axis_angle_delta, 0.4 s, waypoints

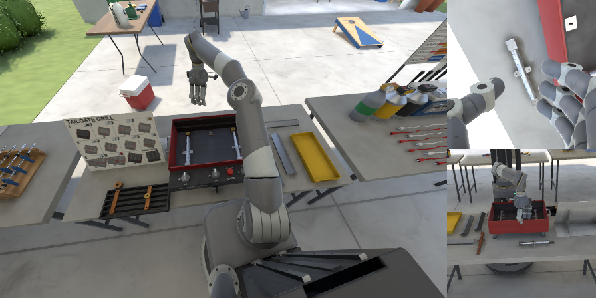R 769 71 219, -9 5 -99, -88 46 10, 44, tips 0 -35 176, 30 33 178, 0 33 178, -30 33 178. Base. Head -15 55. Camera 10 138 774, 55 -15 -82, -26 -97 0

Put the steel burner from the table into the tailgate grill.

position: 0.3 2.0 -0.1; rotation: -0.08 -0.05 -1.00 22.2; gripper: 4.4; thumb: 0.0 0.0 0.0; index: 0.0 -0.1 0.0; middle: 0.0 0.0 0.0; ring: 0.0 -0.1 0.0
base: 0.0 0.0 0.0
head: -0.2 0.0
